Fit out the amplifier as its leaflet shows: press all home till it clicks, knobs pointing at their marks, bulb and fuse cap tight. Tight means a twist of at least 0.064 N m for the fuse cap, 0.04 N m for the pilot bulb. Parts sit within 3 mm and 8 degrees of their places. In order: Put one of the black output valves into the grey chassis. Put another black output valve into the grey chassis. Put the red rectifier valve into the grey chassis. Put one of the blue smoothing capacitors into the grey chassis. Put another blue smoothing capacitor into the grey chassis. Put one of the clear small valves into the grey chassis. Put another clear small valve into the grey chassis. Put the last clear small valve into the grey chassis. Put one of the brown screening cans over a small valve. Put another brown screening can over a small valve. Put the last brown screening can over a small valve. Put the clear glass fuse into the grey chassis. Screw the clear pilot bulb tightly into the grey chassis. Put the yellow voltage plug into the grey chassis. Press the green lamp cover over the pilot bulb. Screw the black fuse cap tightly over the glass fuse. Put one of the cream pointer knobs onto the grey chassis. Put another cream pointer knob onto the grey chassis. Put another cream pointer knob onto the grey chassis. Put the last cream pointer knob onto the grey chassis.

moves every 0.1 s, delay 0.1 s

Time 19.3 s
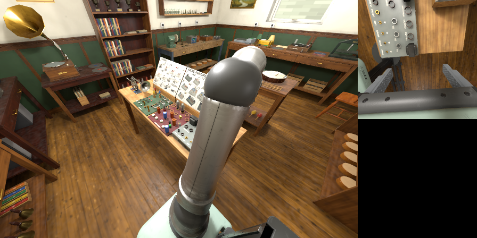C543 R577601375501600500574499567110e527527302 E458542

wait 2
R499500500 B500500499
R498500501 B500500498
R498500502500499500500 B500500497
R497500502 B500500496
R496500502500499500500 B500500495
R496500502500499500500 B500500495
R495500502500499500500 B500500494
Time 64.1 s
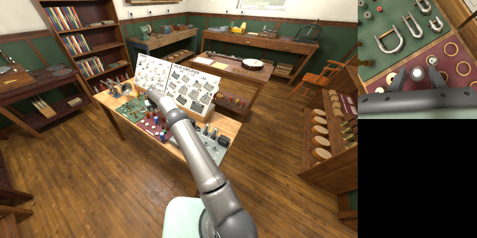C546 R448663435482592536589500545049e500591335 E505546

R500500500
hold
hold
R500500500500500500492
hold
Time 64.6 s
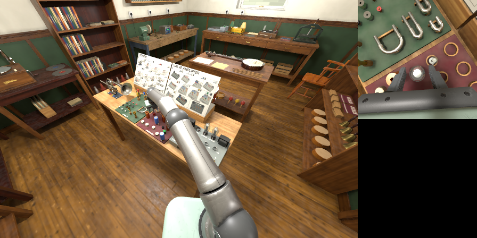C546 R448663435482592536589499545047e500591335 E505546

R500500500500500500492
hold
R500500500500500500492
hold
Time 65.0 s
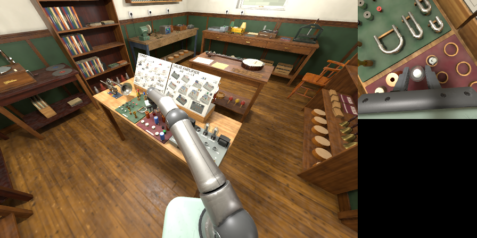C546 R448663435482592536589499545029e500591335 E505546

R500500500500500500492
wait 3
R500497500
R500494500
R500488499500501500500
R501482498
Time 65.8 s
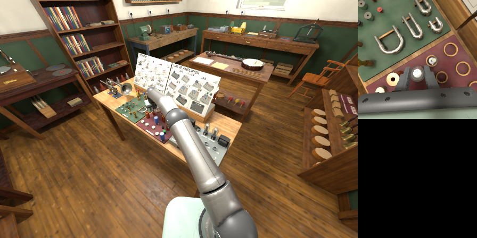C546 R448662435482592536589499545029e500591335 E505546

R503474496500503500500
R505468494500505500500
R507466491500507500500
R512467490500509500500
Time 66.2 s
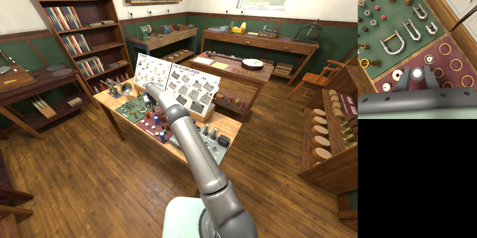C546 R449651434484591537591500541029e501583333 E505546

R515474488500512500500
R517482486500514499500
R519489486500516499500
R522492486500518500500
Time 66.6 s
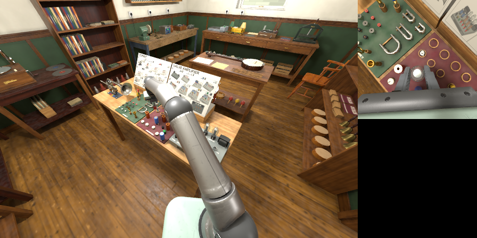C546 R455640428491591540597499524029e502568326 E505546

R523494485499518500500
R524494485499518500500
R523495486500518500500
R523495485500518499500
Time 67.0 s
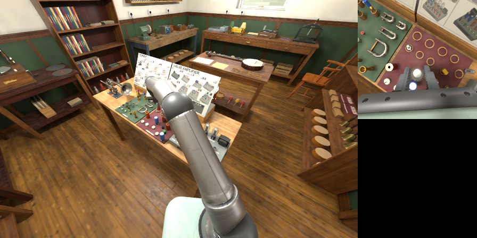C546 R466636422502591540600500497029e501559318 E505546

R523495485500518499500
R523495485500518500500
R523496484500518500500
R522496484500518500500
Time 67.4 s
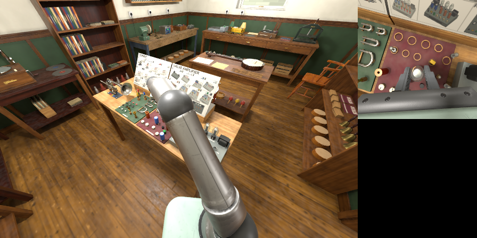C546 R476634416513591539595500469029e499553312 E505546

R521495485499517500500
R522495485499517500500
R522496485500518500500
R522495485500518499500
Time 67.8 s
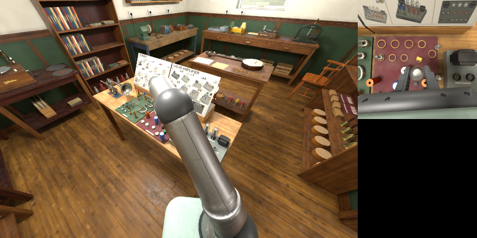C546 R486632409522592533584500445029e499549307 E505546

R522496484499518499500
R522495484500518500500
R521495484500518500500
R522496484500518500500
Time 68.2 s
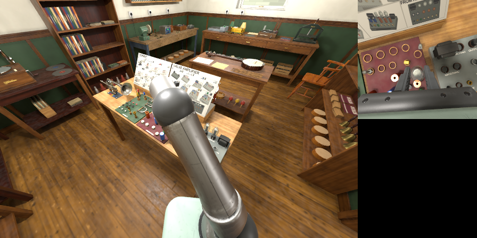C546 R496630402531591526565500424029e499546303 E505546

R522496485500518500500
R522496484499518500500
R522498486500518500500
R523500488500518500500
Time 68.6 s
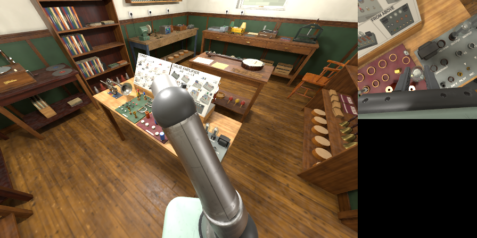C546 R506629395537592516541500409029e499544301 E505546

R523500488500518500500
R524501489500518499500
R525502488499518499500
R525502489499517500500
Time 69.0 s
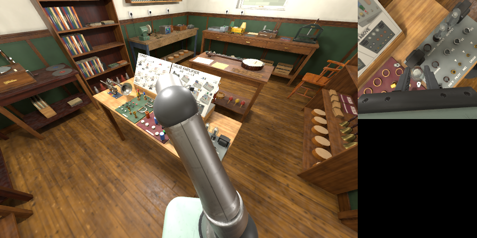C546 R516629389540591506515500401029e500544301 E505546

R525501490500517500500
R525501490500518500500
R524505491500518500500
R522508492500517500500
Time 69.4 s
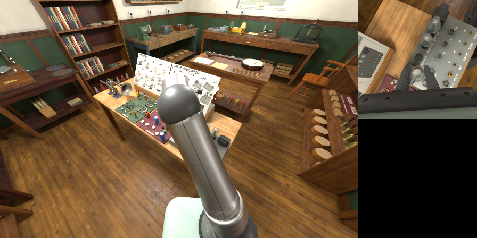C546 R527629384540591494487500401029e502544302 E505546

R518514495500514500500
R515520498500511500500
R511524499500508500500
R507525500500504500500
